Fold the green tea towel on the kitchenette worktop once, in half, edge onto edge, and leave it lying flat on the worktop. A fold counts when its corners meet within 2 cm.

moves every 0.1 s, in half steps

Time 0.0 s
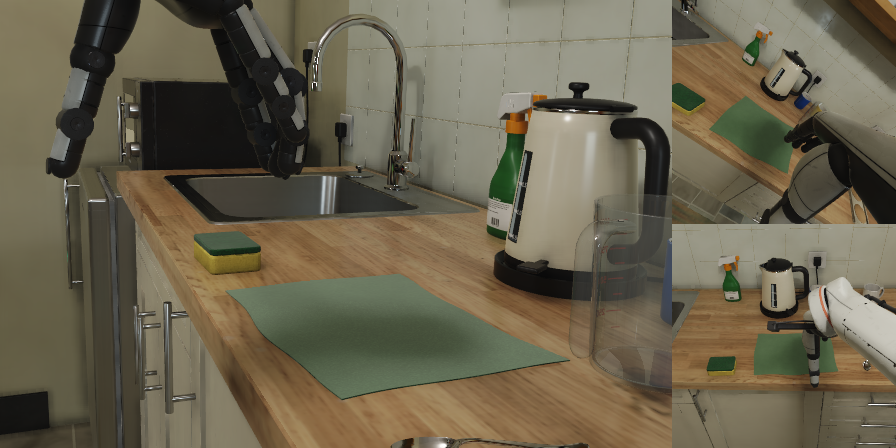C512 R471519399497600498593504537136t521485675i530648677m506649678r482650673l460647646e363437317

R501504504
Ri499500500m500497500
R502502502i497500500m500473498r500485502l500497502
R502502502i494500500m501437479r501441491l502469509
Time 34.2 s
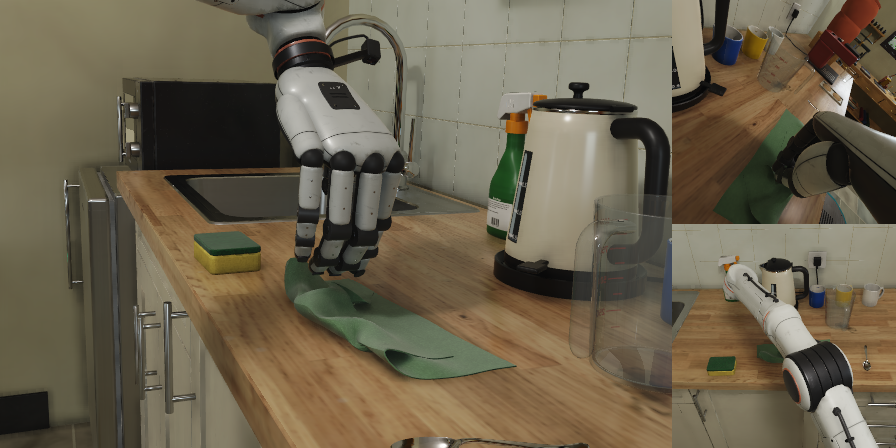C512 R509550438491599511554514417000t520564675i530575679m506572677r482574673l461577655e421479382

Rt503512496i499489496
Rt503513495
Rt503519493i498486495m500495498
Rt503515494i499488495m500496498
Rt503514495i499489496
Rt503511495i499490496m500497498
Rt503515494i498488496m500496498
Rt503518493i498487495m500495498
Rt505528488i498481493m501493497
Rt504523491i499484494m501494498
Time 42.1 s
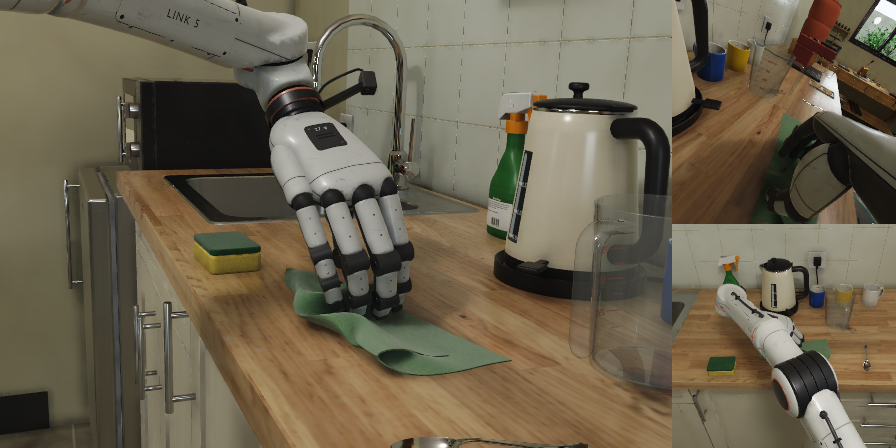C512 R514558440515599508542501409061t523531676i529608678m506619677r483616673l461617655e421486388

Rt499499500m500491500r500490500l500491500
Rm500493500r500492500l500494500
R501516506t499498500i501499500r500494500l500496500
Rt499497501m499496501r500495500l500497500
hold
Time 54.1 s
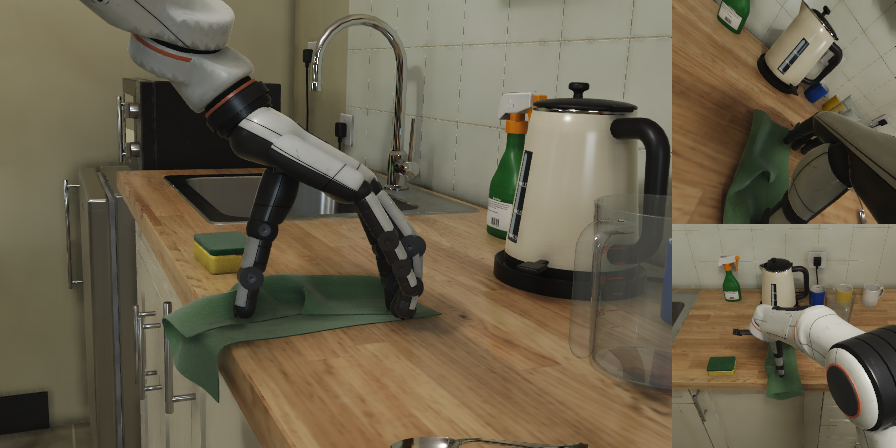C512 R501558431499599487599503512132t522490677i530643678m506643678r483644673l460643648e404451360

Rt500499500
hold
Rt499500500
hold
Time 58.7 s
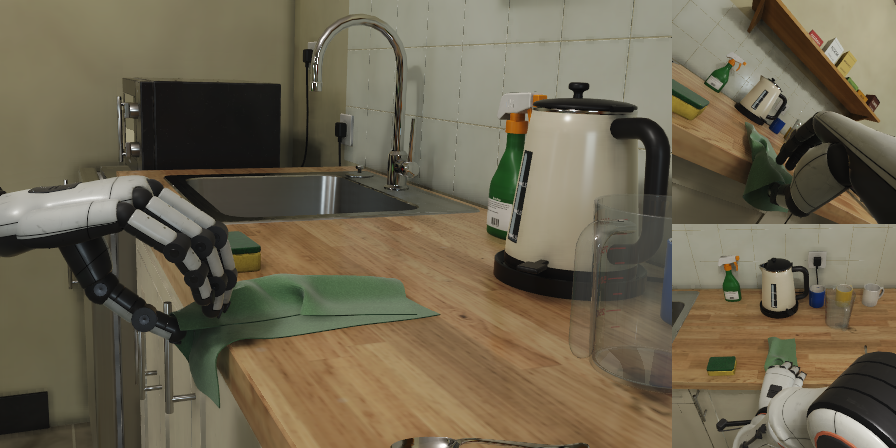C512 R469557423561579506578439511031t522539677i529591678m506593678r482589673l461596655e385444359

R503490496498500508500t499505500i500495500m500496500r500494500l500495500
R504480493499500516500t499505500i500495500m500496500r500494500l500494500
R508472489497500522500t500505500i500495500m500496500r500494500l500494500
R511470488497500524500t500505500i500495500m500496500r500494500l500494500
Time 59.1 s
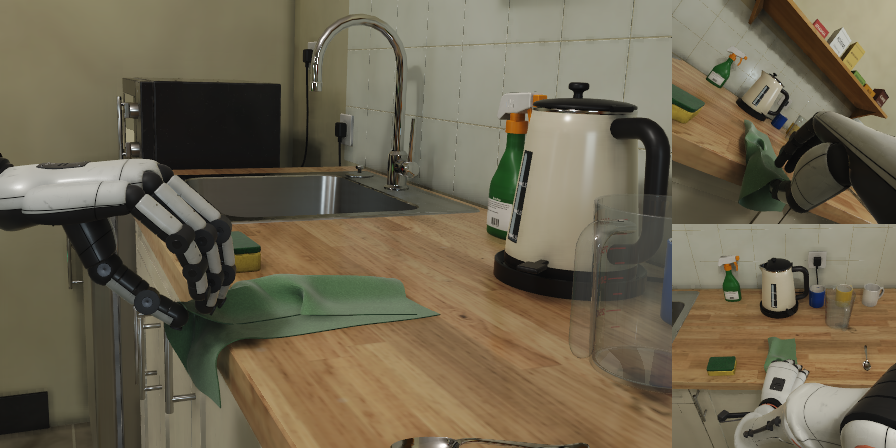C512 R469554421554584505583446511021t521545677i529586678m506588678r482582673l461590655e382441349

R507480495499500516500t500505500i500495500m500496500r500494500l500494500
Rt500505500i500495500m500495500r500494500l500494500
Rt500505500i500495500m500495500r500494500l500494500
Rt500505500i500495500m500495500r500494500l500494500
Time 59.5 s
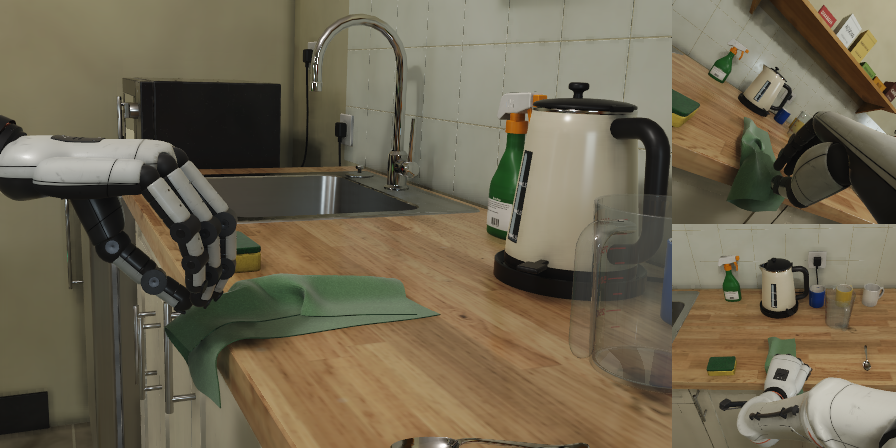C512 R470551420546589504588454512008t522551677i529579678m506582678r482574673l460581655e381439343

Rt500505500i500494500m500495500l501494500
Rt500505500i500494500m500495500l501494500
Rt500505500i500497500m500495500r500503499l500499500
Rt500503499i500498499m500499500
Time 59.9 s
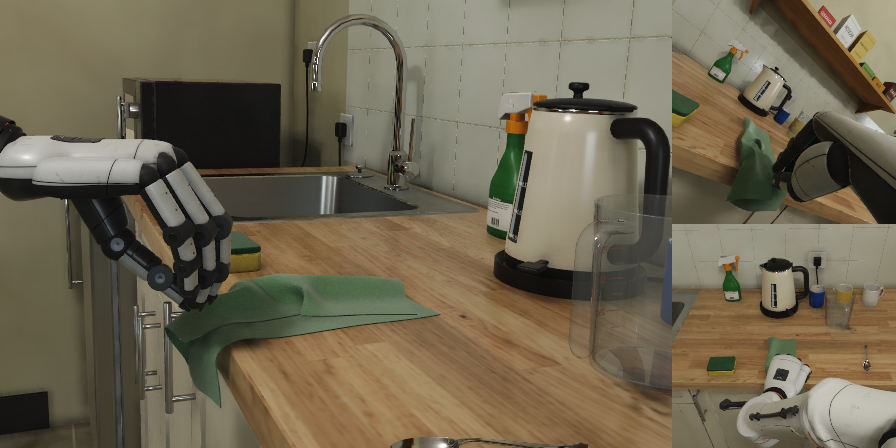C512 R470551420546589504588454512000t522556677i530574679m506576678r482571673l461574655e381439343

Rt501514496i500493497m500497499
Rt503527490i499486494m500494497l500501500
Rt504538482i498479490m500490495
R497504504t504533484i498481491m500494496r500502501l500502500
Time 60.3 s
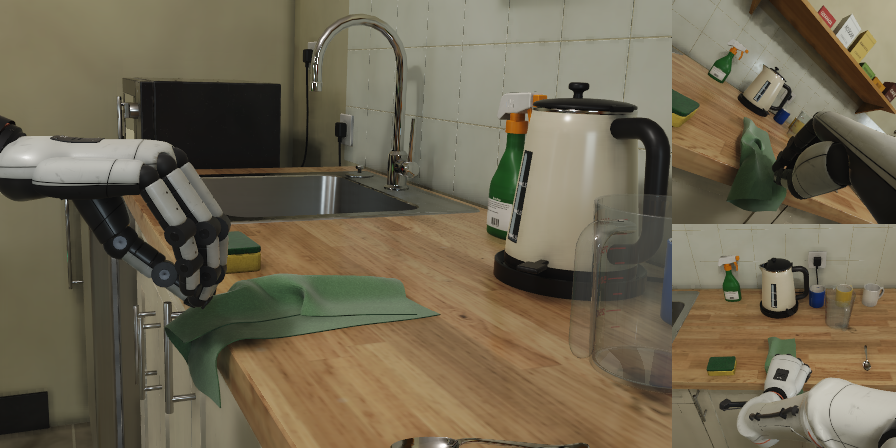C512 R470551420546589504588454512000t521563676i530575679m506572676r482574672l461576655e381439343

R488508510t503511494i499496497m500507500r500511502l499511501
R481518514498500498500t501478502i500515501m499527504r500519501l500519501
R482542517499500494500t502469503i501531502m499533504r501524500l500526500
R493558515501500488500t501464503i501529500m501523501r500524499l500517500
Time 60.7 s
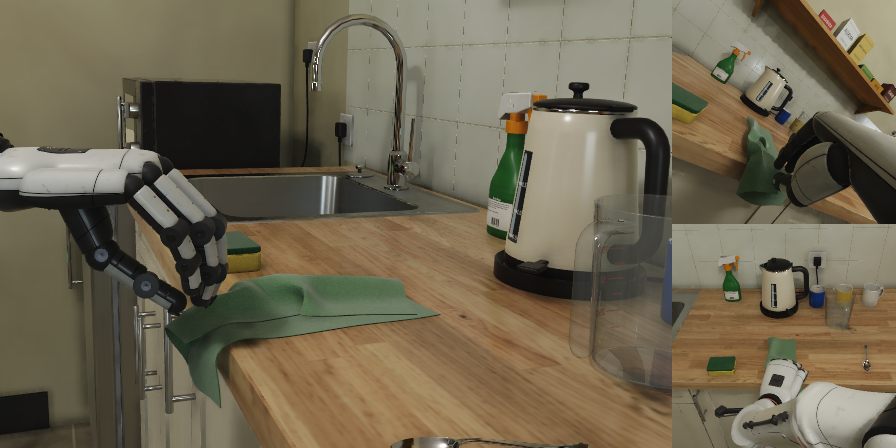C512 R467555421548587504587452512022t522548676i530589679m504595679r482592673l460595656e381440348

R510552510502500482500i500518499m501512499l502513499
R525532507504500480500t499489499l501509499
R535512507504500480500r500503500
R537496508501500484500
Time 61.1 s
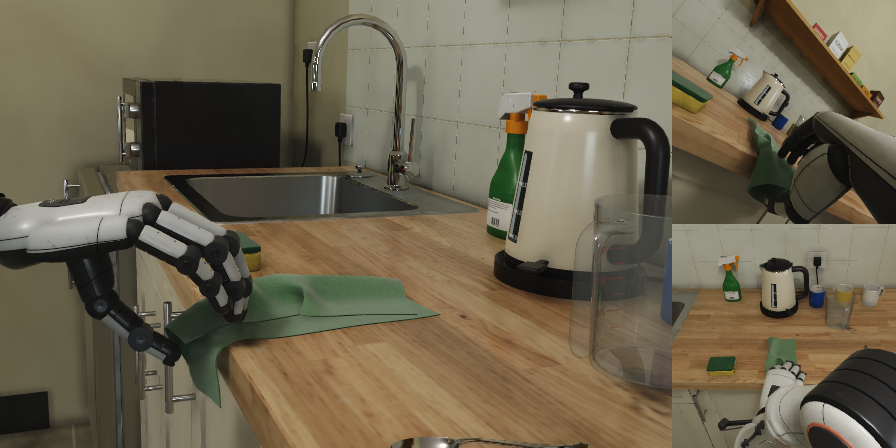C512 R472561423560580506579439511059t522526676i530607678m506607678r482608673l461610655e387446362

R527482508502500490500
R511474504
R502476500
R500486500
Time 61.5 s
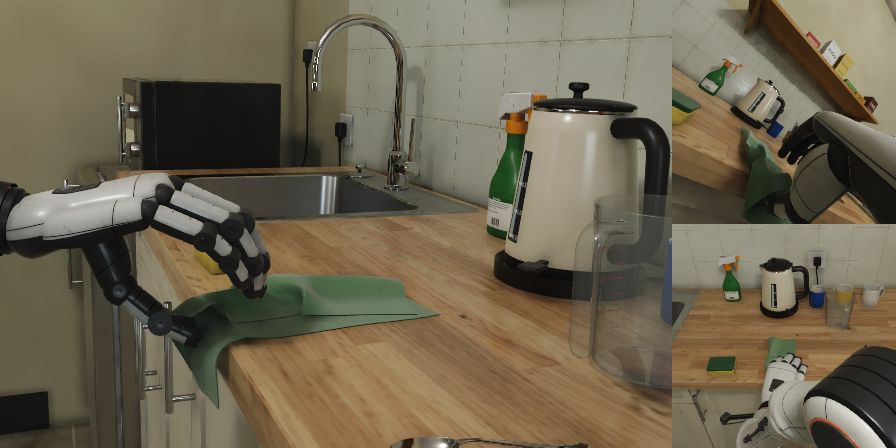C512 R475556423564577507576436510060t521526676i530607678m506607678r482608673l461611655e387445360

hold
R502502502
hold
hold
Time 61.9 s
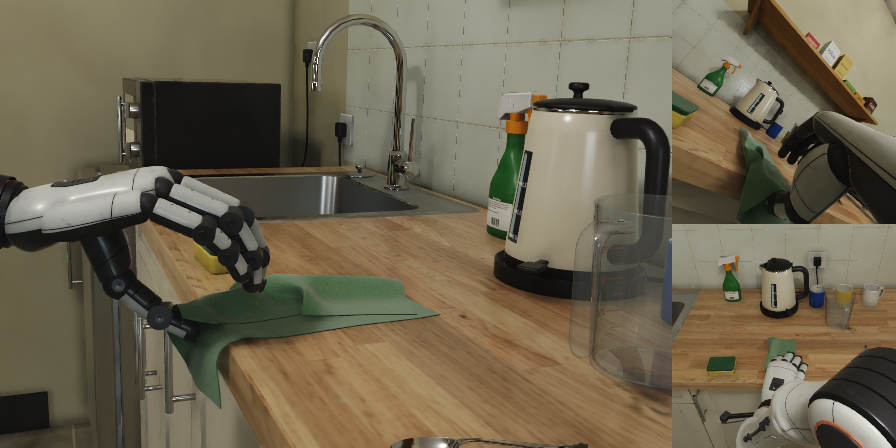C512 R475555423564577506576436510060t521526676i530607678m505607678r482608673l461611655e387445359

hold
hold
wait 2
R497504504t500505500i500494499m500494499r500495500l500496500
R491506502t500511500i500489499m500489499r500490500l500490500
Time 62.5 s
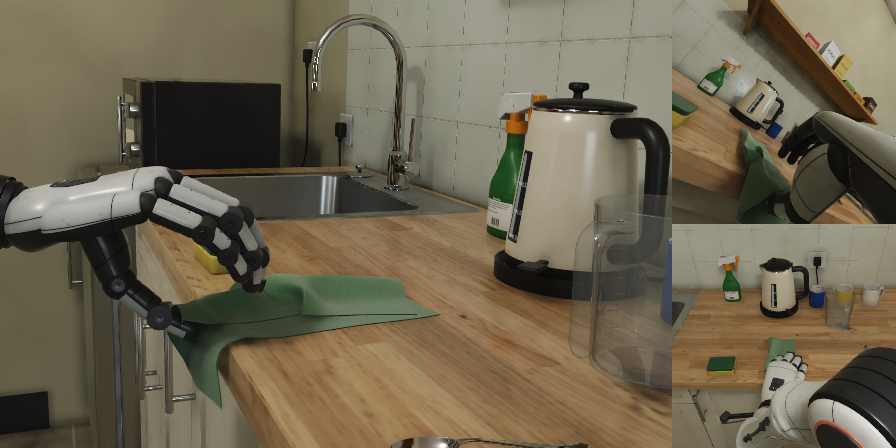C512 R475555423564577506576436510058t521526676i530606678m505606678r482607673l461611655e387445359

R487508501t500512501i500487500m500487500r500488500l500488500
R485512501t500510500i500489500m500488500r500487500l500488500
R485514501t500510500i500489500m500489500r500487500l500488500
R488512499t500510500i500495500m500495500r500494500l500495500
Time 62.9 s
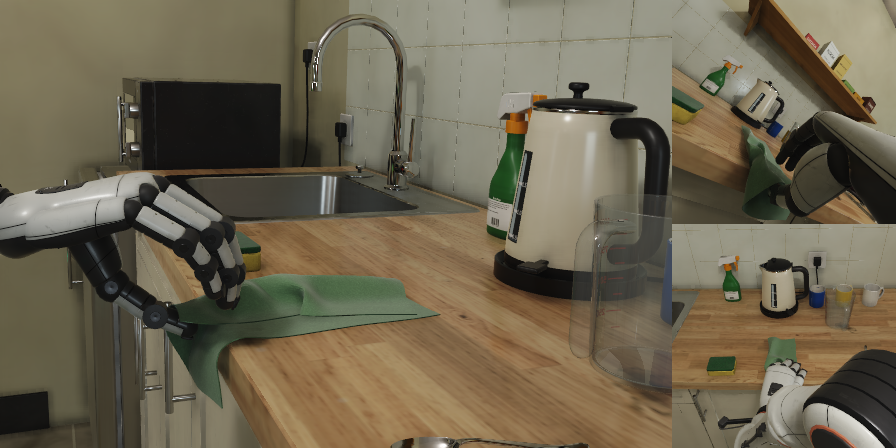C512 R471556423564577506576436510029t522540677i530590678m506590678r482591673l461595655e386445360

Rt500503500i500495500m500496500r500495500l500495500
Rt500503500m500498500l500497500
Rt500502499r500494500l500492500
Rt501509498i500496499m500497499r500494500
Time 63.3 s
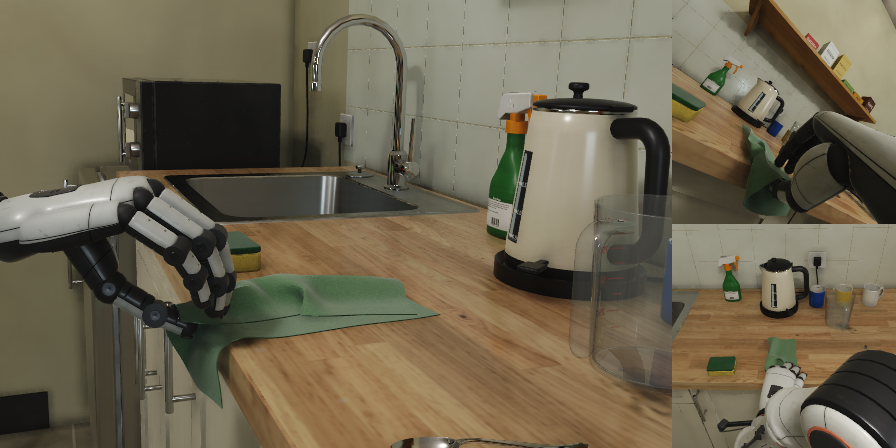C512 R470557422564577506576436510019t522546677i530586678m506586678r482586673l461589655e386445360

Rt500501500i500499500m500499500r500499500l500499500
Rt500507498i500496499m500498499r500498500l500498500
Rt499499501i500498500m500497500r500495500l500496500
Rt499502501i500496501m500496501l500494500
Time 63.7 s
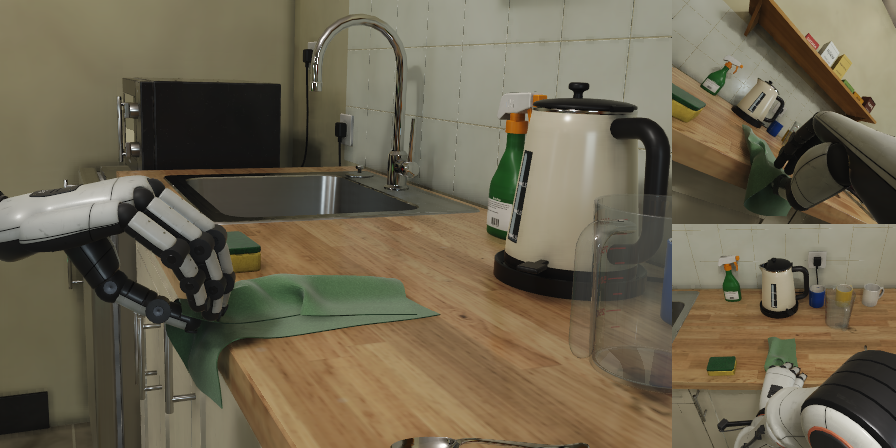C512 R470557423564577506576436510010t522552675i530582677m506584677r482581673l461584655e386445360

Ri500498501m500496501r500494499l500494500
Rt500503500i500496500m500495500r500494499l500494500
Rt500505500i500494500m500494500r500494500l500494500
Rt500505500m500494500r500495500l501494500
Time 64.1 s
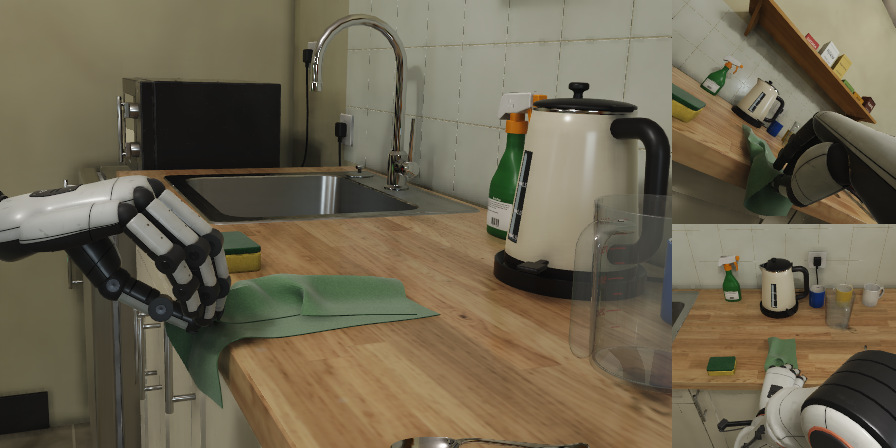C512 R470557423564577506576436510004t521553676i530578678m506578678r482573672l460576655e386445360

Rt500504500i500494500m500495500
Rt500506500i500492499m500494500r500498500
Rt500508499m500494499
Rt501517494i499490496m501495497
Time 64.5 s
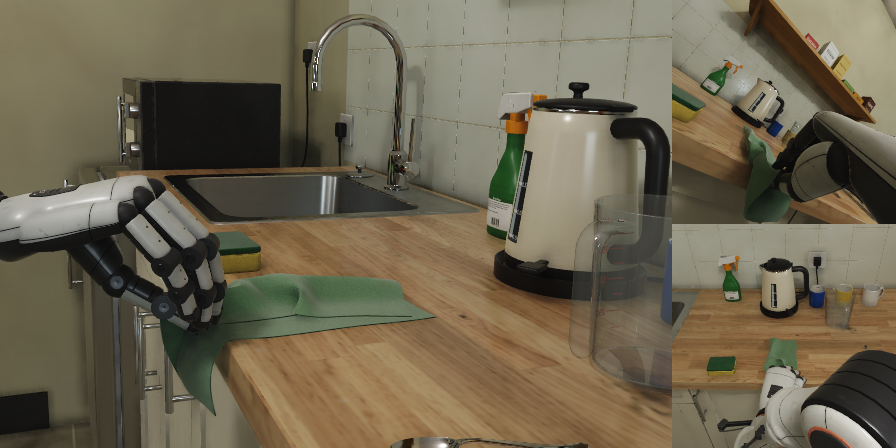C512 R470557423564577506576436510000t521552678i531574679m505573680r482570673l461573655e386445360

Rt503534487i498481493m501490495
Rt505545480i497475489m501486493
hold
hold
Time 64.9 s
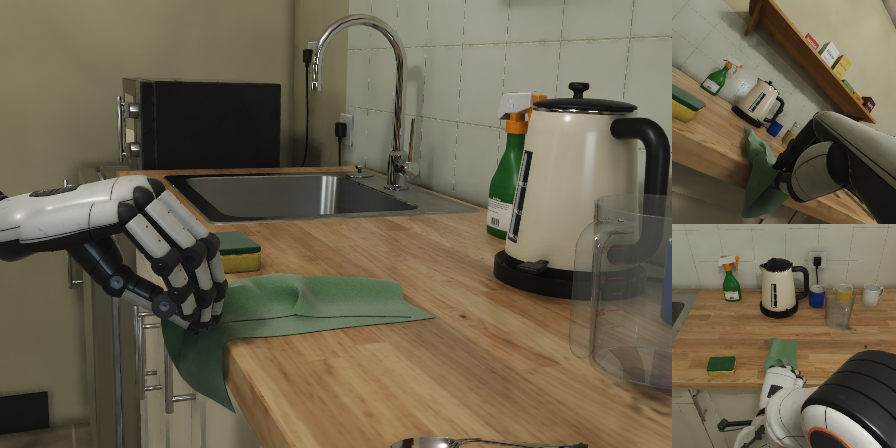C512 R470557423564577506576436510000t521553678i529573679m504575680r482570673l461573655e386445360

hold
hold
hold
hold
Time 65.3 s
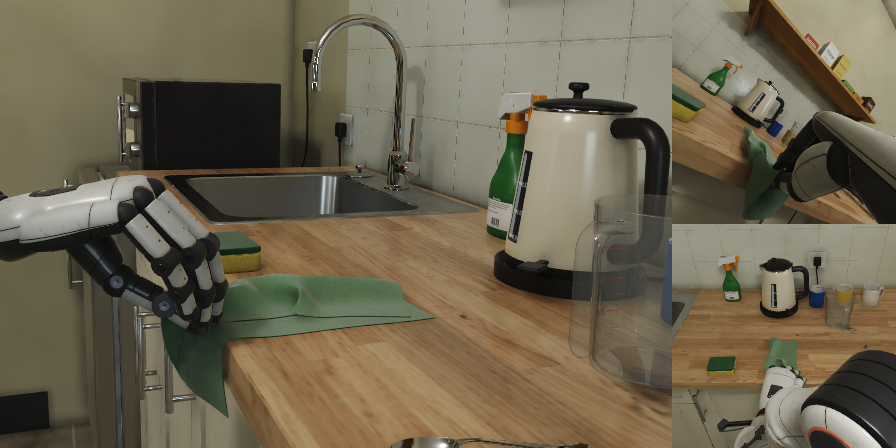C512 R470557423564577507576436510000t520553678i529573679m504575680r482570673l461573655e386445360

R502502502498500502500
R506488501499500506500
R511474498499500512500
R519462490497500516500
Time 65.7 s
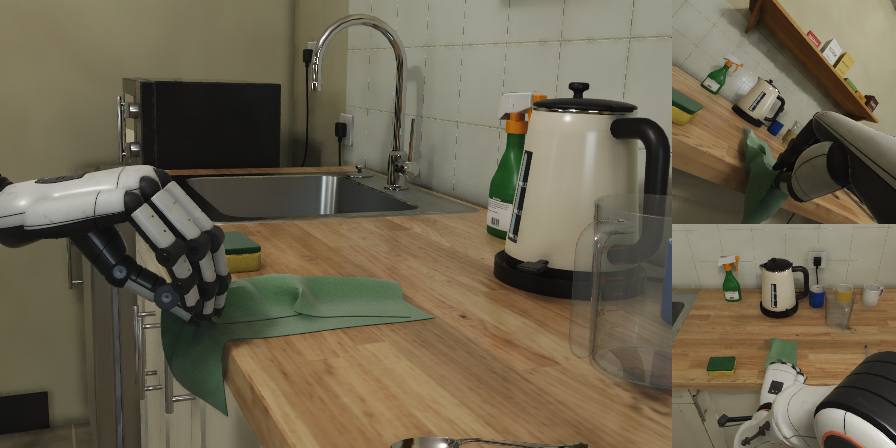C512 R471554422560580506579439510000t520553678i529573679m504575680r482570673l461573655e384443355

R523458480496500518500
R522474472498500518500
R519494467499500514500
R512502480
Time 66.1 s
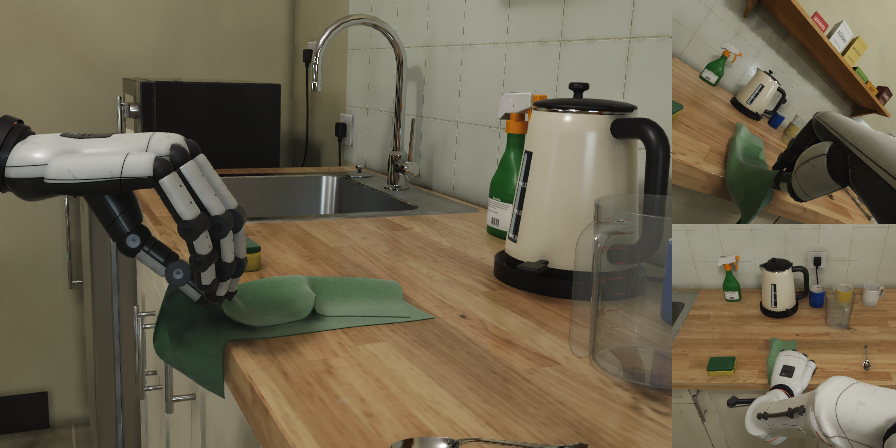C512 R476548416550587505586450511000t520553678i529573679m504575680r482570673l461573655e381439342

R505502495500500502500
hold
hold
hold
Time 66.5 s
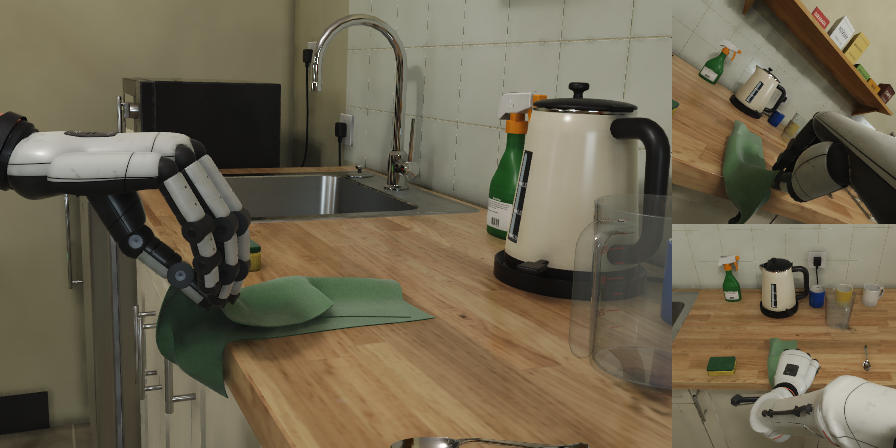C512 R476548415549587505586451511000t520553678i529573679m504575680r482570673l461573655e381438340

R490520498499500494500
R479536492501500488500
R475544493501500486500
R477540495501500488500
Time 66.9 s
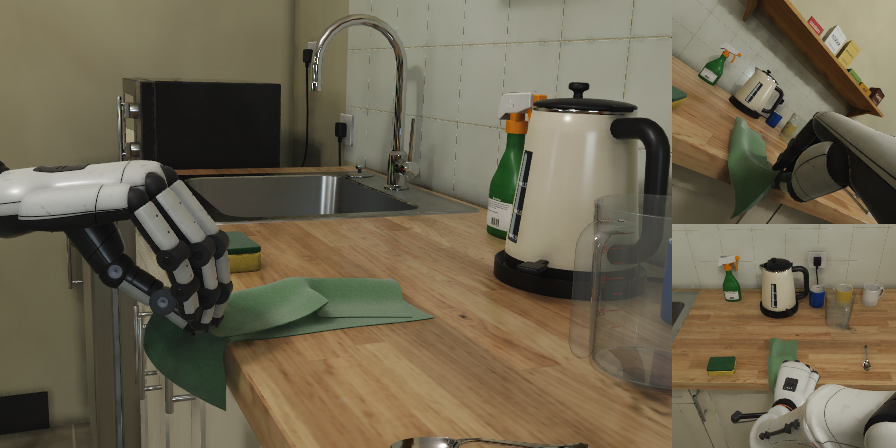C512 R472554413556582505582443511000t520553678i529573679m504575680r482570673l461573655e383440346

R482532498502500490500
R490520500501500494500
R498512502
hold
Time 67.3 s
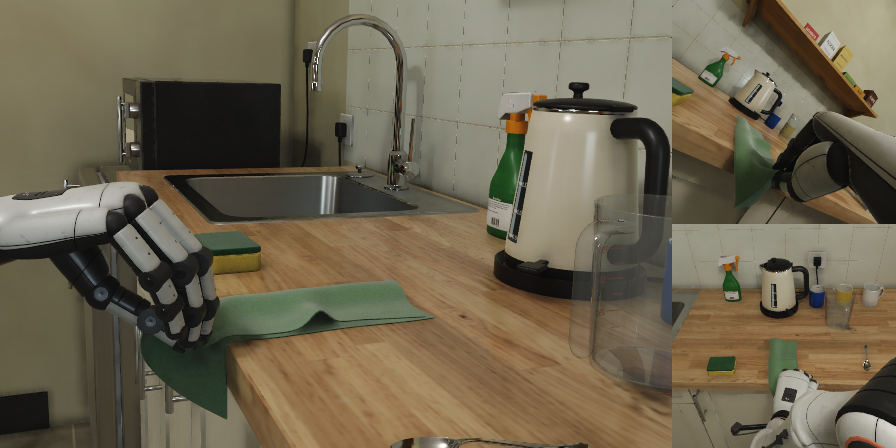C512 R470557412560580506579440511000t520553678i529573679m504575680r482570673l461573655e384442352

hold
hold
hold
R498506502t505536486i499484494m502492495r499507502l498506501
R496508501t501498500i501518503m501523502r498529506l493528504
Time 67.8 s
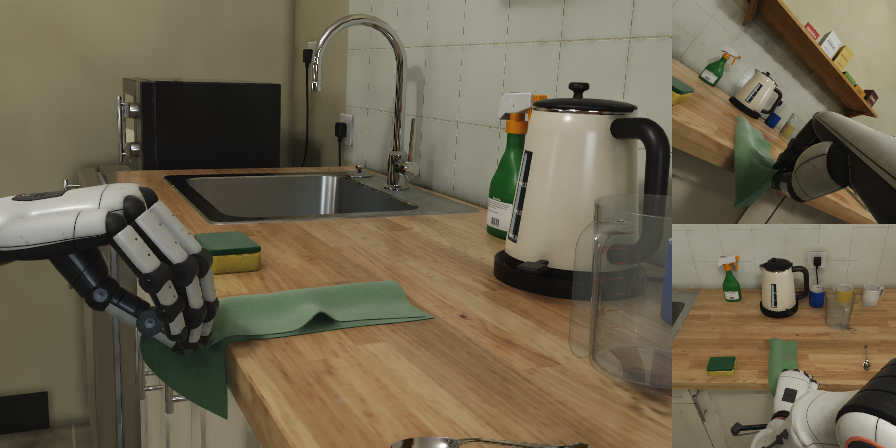C512 R469558412559580506580440511000t520554678i529574679m504575680r481574674l460576656e384442352

R494508501498500508500t501453502i501551503m501556501r497557504l496554499
R496504501497500516500t502441501i501568499m501560500r501564498l500556494
R498498500497500522500t500442498i500553496
R500492502496498528500t500471495m501520496r503520495l503518493
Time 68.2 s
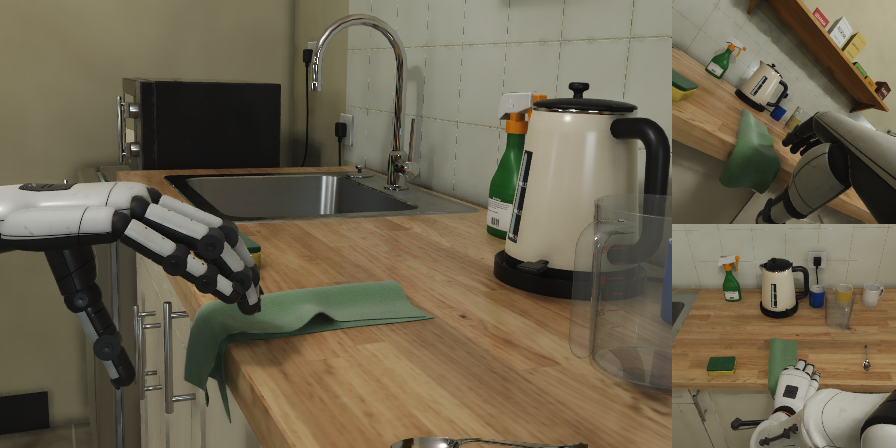C512 R468559412549587505586451512121t522496678i530641679m506637680r481641674l458636652e382440347

R505482507496496530500t499489497r501506498l503509496
R512470513495494532500
R522462521493494531500t500499500
R533458529494492529500
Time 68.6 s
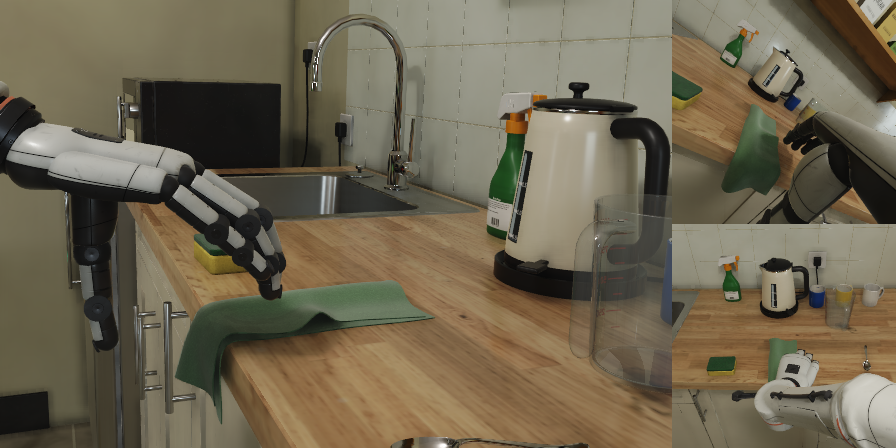C512 R470554414529596503594471517133t521490676i530644678m506643678r482644673l461643648e378437335

R546466536494492527500
R557474539495492523500
R569486543495492522500
R580500547495492522500
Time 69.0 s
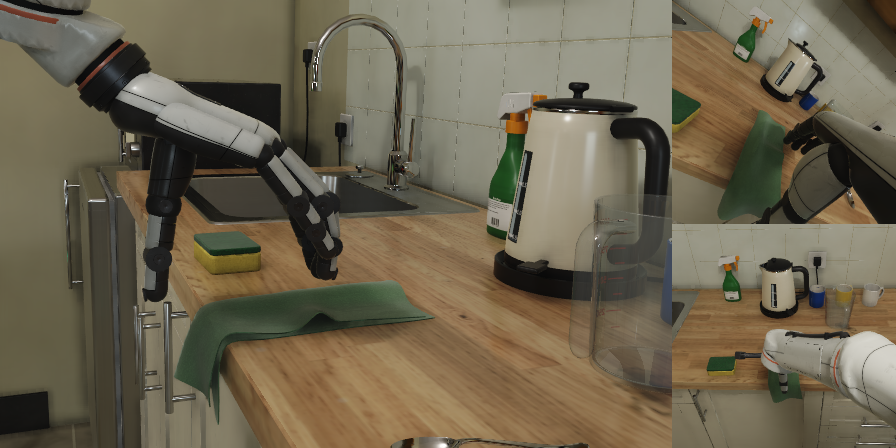C512 R483548423507600500597493525133t521489677i530644678m506643678r482644673l461643648e384439339

R583512550494492517500
R575522550488492508500
R558528543484492501500
R541536529484496497500
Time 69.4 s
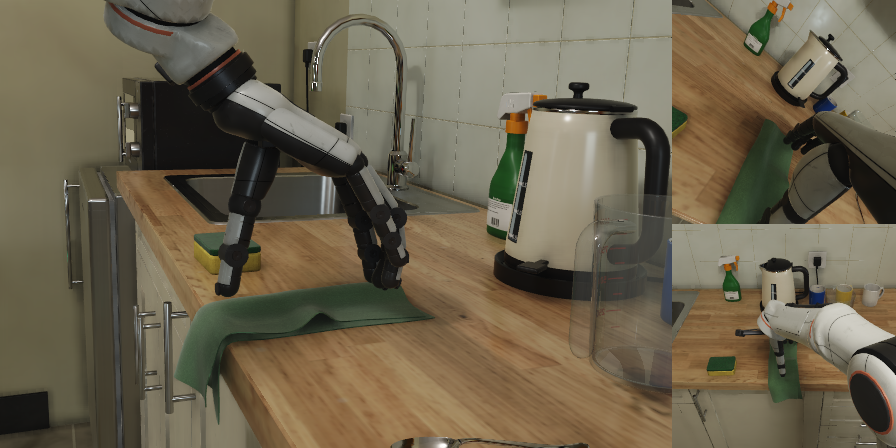C512 R497553433500600490595503531133t521489677i530644678m506643678r482644673l461643648e399446353

R523538515489500496500
R507536506495500497500
R500526500
R498516500
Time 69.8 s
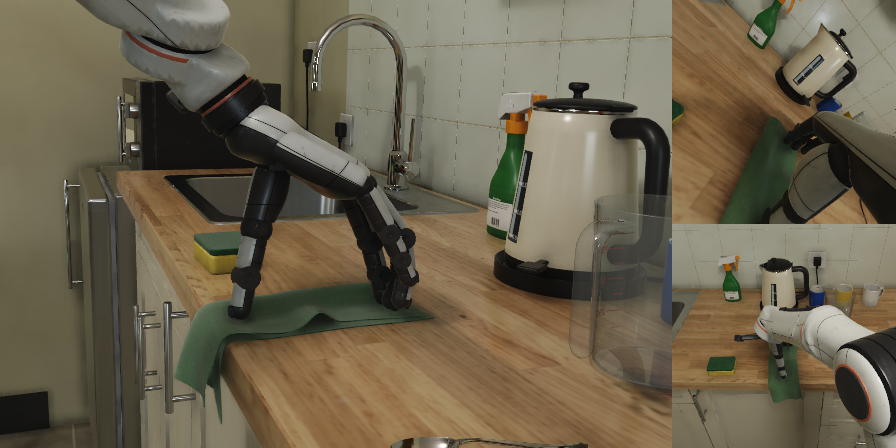C512 R499558433502599487595503531133t521489677i530644678m506643678r482644673l461643648e403449357

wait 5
R502506502
hold
hold
hold
R504506503t501501500
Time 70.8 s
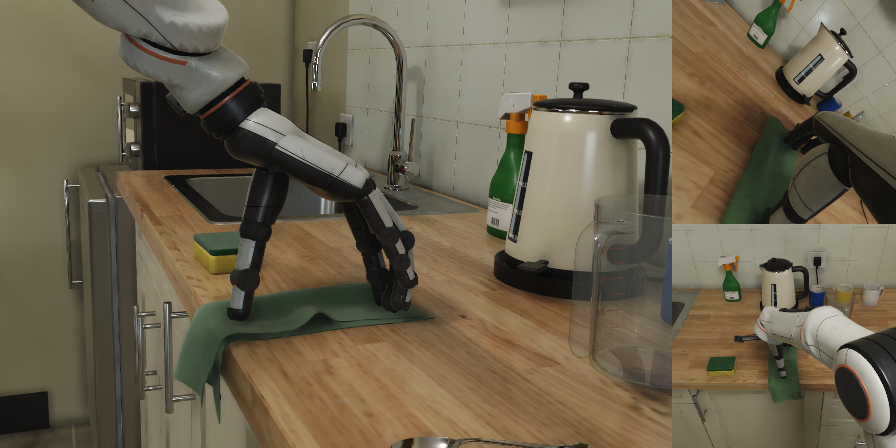C512 R499558433502599487595503531133t521489677i530644678m506643678r482644673l461643648e403449357

R513506507
R522506513t501501500
R531506519i500499500
R539504520
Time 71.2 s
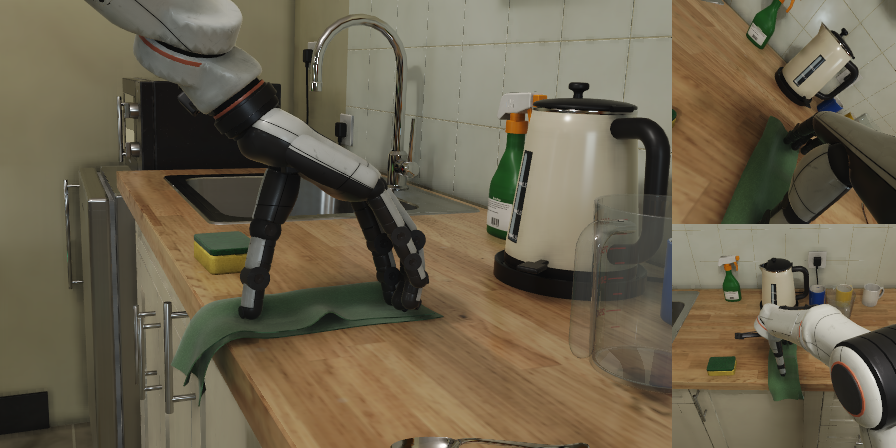C512 R503559435502599487595503531133t521489676i530643678m506643678r482644673l461643648e405451359

R545504520
R549502520t501502501
R547502520i500501500
R543504519t500501500
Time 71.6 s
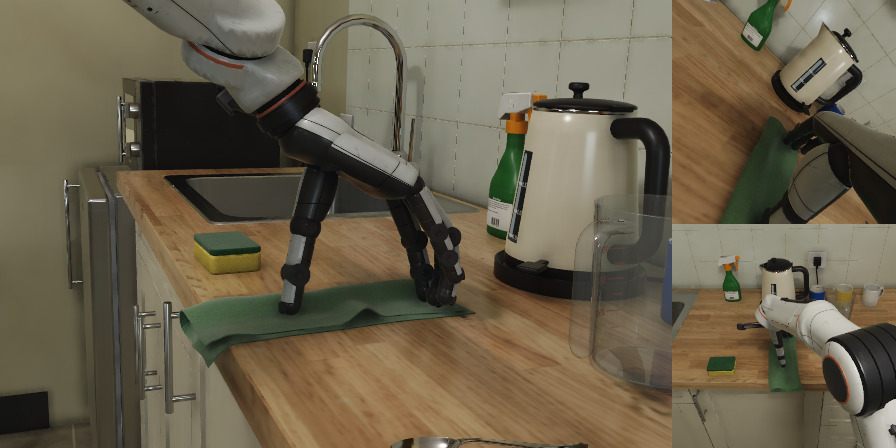C512 R513558439501599486595503531132t522490677i530643678m506643678r482644673l461643648e411456363

R539504518
R535504518
R526504514i501501500
R516504510t500499500
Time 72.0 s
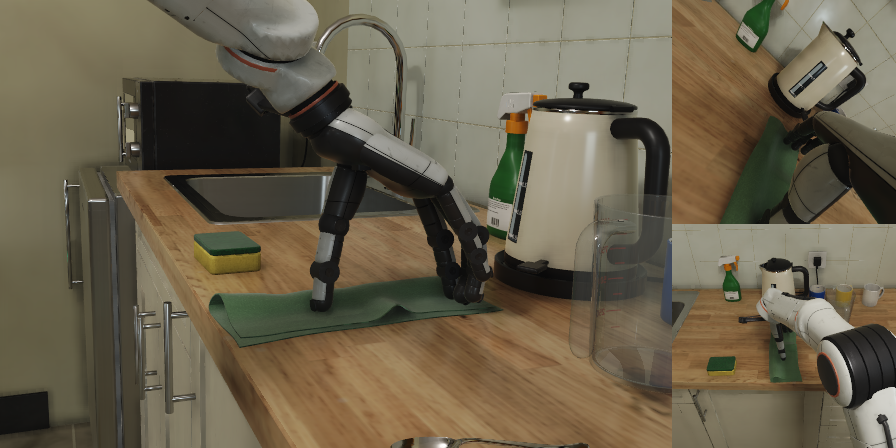C512 R520558442501599486595503531132t522490676i530643678m506643678r482644673l461643648e416460366

hold
hold
R504504503
Ri500499500
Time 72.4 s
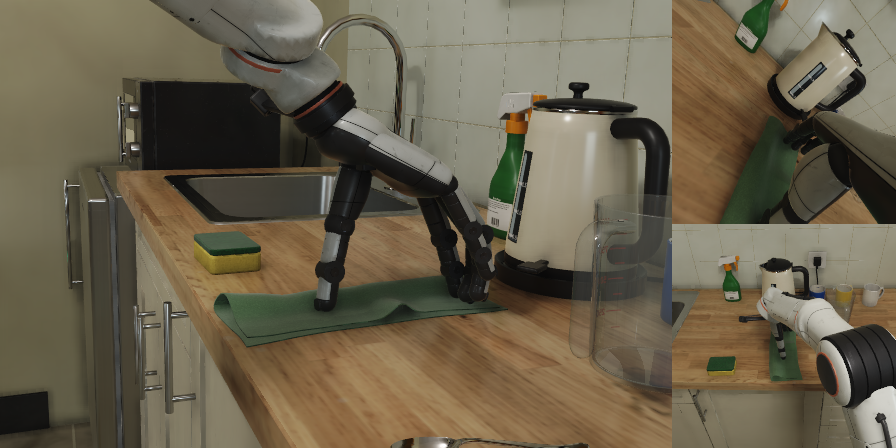C512 R521558442502599487595502531133t522489676i530644678m506643678r482644673l461643648e416461366

R502502502
R500492498
R499482494
R492486482496498499500
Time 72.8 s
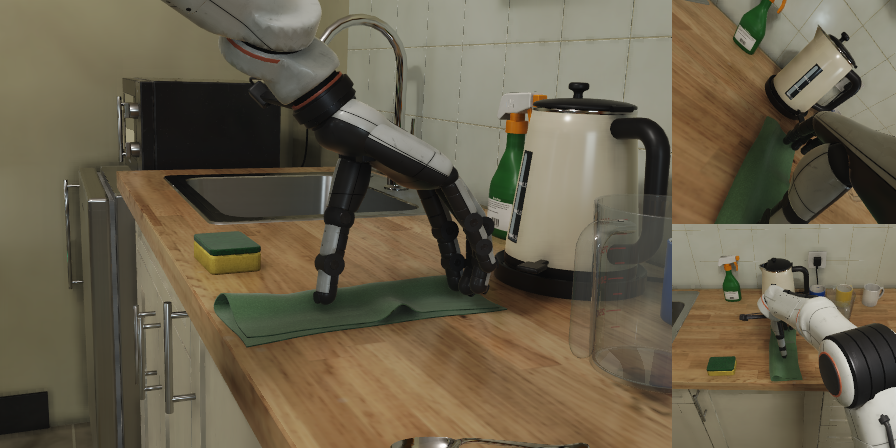C512 R520555441502599486595502531133t522489676i530643678m506643678r482644673l461643648e415460365

R486498470493496496500
R489516475493496496500
R493528484495498497500
R499524496
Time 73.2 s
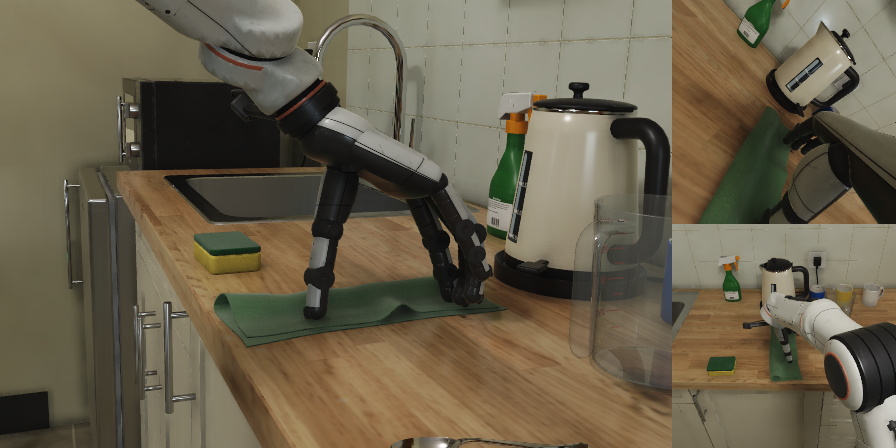C512 R518558435505598482594501533133t521489676i530643678m506643678r482644673l461643648e413457363

R500510500
hold
hold
R505508503t500498500i499503500m500503500r500503500l500502499
